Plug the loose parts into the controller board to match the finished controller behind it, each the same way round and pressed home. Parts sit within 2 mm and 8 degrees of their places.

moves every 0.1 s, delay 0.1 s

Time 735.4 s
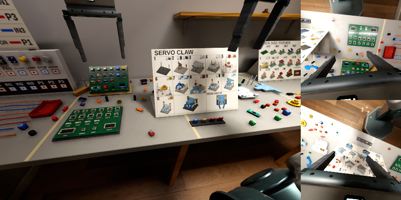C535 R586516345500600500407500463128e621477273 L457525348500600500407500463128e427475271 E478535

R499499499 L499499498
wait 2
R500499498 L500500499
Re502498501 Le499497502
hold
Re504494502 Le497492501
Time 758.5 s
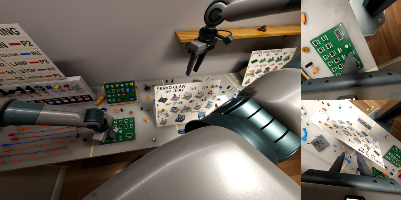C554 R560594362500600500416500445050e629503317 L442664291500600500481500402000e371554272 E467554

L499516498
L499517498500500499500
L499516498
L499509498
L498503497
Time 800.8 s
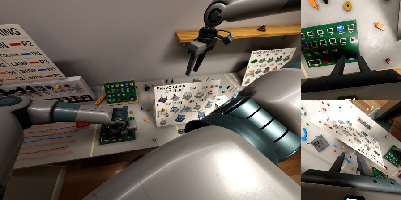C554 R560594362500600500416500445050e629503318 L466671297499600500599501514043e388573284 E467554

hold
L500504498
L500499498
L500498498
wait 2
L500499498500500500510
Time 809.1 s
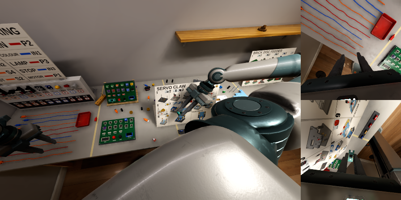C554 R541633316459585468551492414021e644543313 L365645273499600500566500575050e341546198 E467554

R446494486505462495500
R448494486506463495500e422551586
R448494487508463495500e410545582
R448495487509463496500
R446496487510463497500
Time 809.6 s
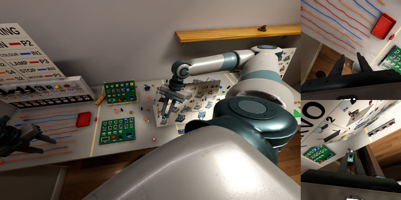C554 R518631311487591461589493454021e611565350 L366645273499600500566500575050e342546198 E467554

R445497487511463498500
R443499486512461499500
R441502485512460501500
R437505485512458503500e377508517
R431509484511456505500e379505504
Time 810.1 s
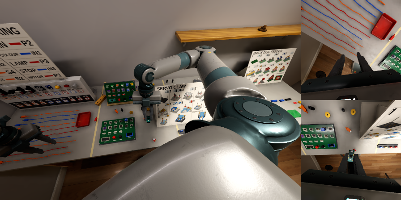C554 R494631305507597476599495510021e560573367 L366646273500600500566500575050e342546198 E467554

R427513483511455506500
R424518482509455507500
R424522481508455508500
R425527481505455508500
R427531481504455508500
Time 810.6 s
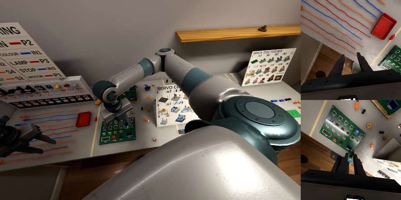C554 R461639298509599495571497570021e515576361 L366645273500600500566500575050e342546198 E467554

R428535482502454508500
R432538482501453508500
R439540484500452507500
R451539487499454506500
R469530492499463504500
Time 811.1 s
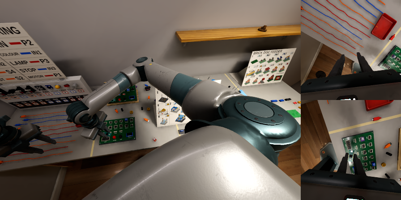C554 R433655291502600500509499600021e493580349 L366645273500600500566500575050e343546198 E467554

R485520496499475503500
R496510499500487502500
hold
hold
hold
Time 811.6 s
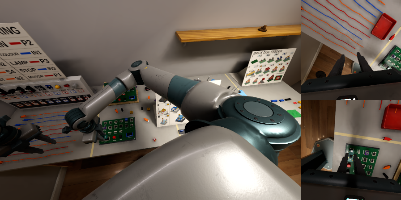C554 R429661290500600501486499599021e490581347 L366645273500600500566500575050e342546198 E467554

hold
hold
R502499500
R503499501
hold
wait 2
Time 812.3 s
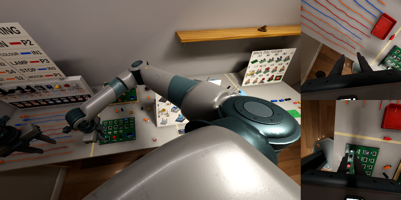C554 R429661290500600500486500599021e491581347 L366645273500600500566500575050e342546198 E467554

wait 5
R501500500
R501504499
R501510499
R501514499
R502515499
R502512499
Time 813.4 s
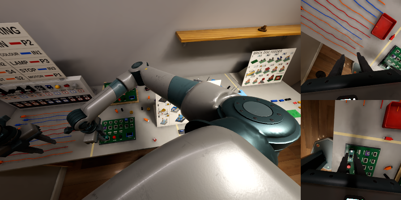C554 R429664290500600500486500599021e491584346 L366645273500600500566500575050e342546198 E467554

R501509499
R501507500
R501507500
R501507500
R501509500
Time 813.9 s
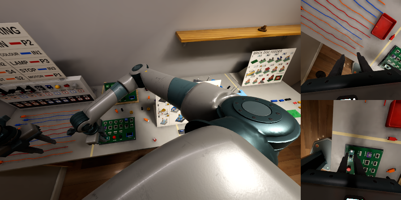C554 R429668290500600500486500599021e491586346 L366645273500600500566500575050e342546198 E467554

R501512500
R501515500
R502515500
hold
hold
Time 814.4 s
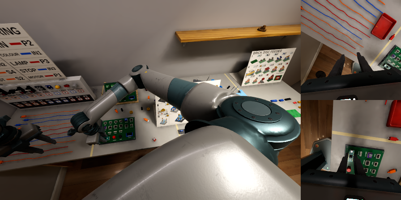C554 R428669290500600500486500599021e490587346 L366645273500600500566500575050e342546199 E467554

R501506501500500500500
R501502501
R501501501
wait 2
R501499500500500500500
hold
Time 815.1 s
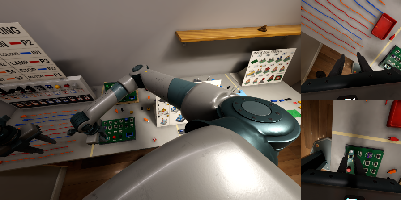C554 R429669290500600500486500599021e491586345 L366645273500600500566500575050e342546198 E467554

hold
hold
R502499500500500501510
R502499500500500501506
hold
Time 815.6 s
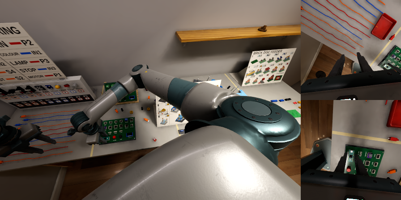C554 R429669290500600500486500599026e492586346 L366645273500600500566500575050e342546198 E467554

R501498500
R500496501
R500493501
R501492501
hold
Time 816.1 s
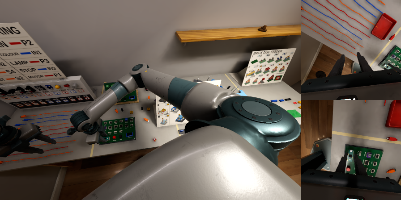C554 R429667290500600499486501599027e491585346 L366645273500600500566500575050e342546198 E467554

R501496500
hold
R501499499501500500473
hold
hold
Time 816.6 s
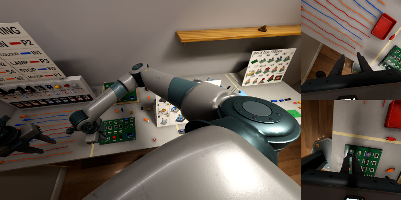C554 R429667290500600500486500599000e491585346 L366645273500600500566500575050e342546198 E467554

R501499500
hold
R501500500
R501502500
R501504499
R501505499
R502506499
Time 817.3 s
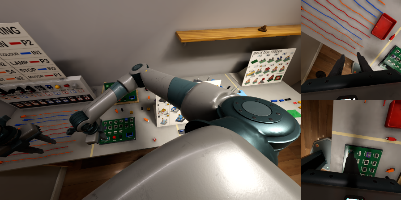C554 R429668290500600500486500599000e491585346 L366645273500600500566500575050e342546198 E467554

R502508500
R502511500
R502513500
hold
R502509500
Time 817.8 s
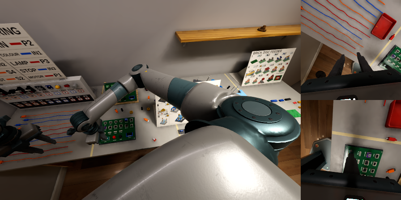C554 R428668291500600501485499599000e490586346 L366645273500600500566500575050e342546199 E467554

R502502500
R502498500
R502497500
hold
hold
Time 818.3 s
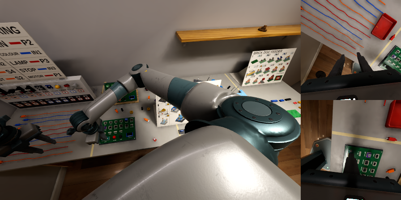C554 R429668290500600500486500599000e491585346 L366645273500600500566500575050e343546198 E467554

hold
hold
Re498497500
Re493483502
Re488472502
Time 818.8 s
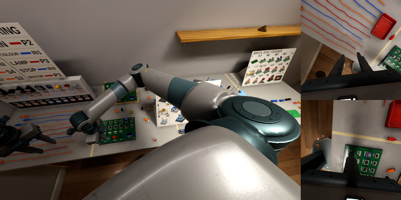C554 R429667290500600500486500599000e490584346 L366645273500600500566500575050e342546198 E467554

Re485462502
Re484460500
Re483459498
Re486467497
hold
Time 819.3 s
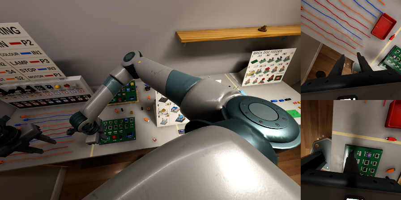C554 R429667290500600501486499599000e484567346 L366645273500600500566500575050e342546198 E467554

hold
hold
hold
R501492500500501500500
R502485500500502500500
R507475506499509501500
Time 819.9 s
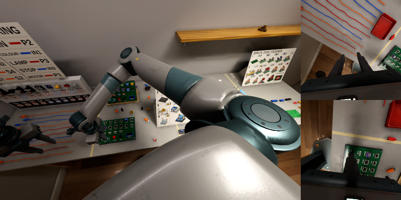C554 R429666290500600500486500599000e483564346 L366645273500600500566500575050e342546198 E467554

R514470515499517501510
R527472530499524501508
R538478543499527501500
R548487553499529501503e563488537
R553492557500531500509e567490534
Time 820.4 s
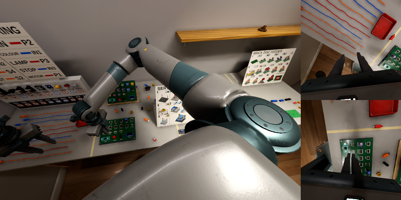C554 R438656301498600499515501599007e500557358 L366645273500600500566500575050e343546198 E467554

R556496557500533498500e569491530
R556497556500536497504
R557498556500539495500
R557498556500541494505
R556498557498543494500
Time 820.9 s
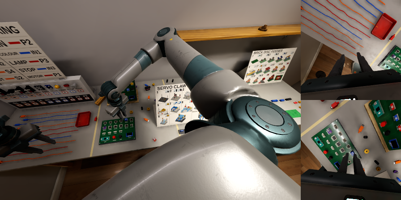C554 R461654326501600499563500578024e530554369 L366645273500600500566500575050e342546197 E467554

R554498558497543495504
R551498560496543496500e567496503
R549498560496542497500
R548499558496542498500
R549500553498541500500
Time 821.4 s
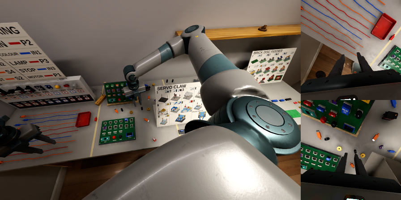C554 R483654351504600491597498524028e560553370 L366645273500600500566500575050e342546197 E467554

R554501546502540501500
R558503538505539501500e561498486
R558508526508538499500
R553514516509536498500
R537517507507530498500
